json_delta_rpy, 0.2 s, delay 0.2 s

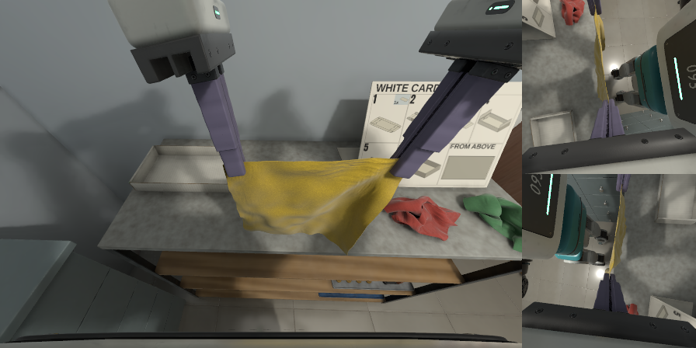R 313 -186 1183, -18 18 -97, 98 -3 -19, 2. L 319 34 1179, -18 -17 -97, -98 2 18, 2. Base. Head 0 49. Camera 148 0 1353, 66 0 -75, 0 -100 0

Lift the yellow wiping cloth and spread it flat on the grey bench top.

{"right": {"position": {"x": -10.9, "y": 0.1, "z": -7.9}, "rotation": {"roll": -0.1, "pitch": 2.3, "yaw": -0.1}}, "left": {"position": {"x": -10.5, "y": 0.5, "z": -7.7}, "rotation": {"roll": 0.1, "pitch": 2.6, "yaw": 0.0}, "grip": 0.00}}
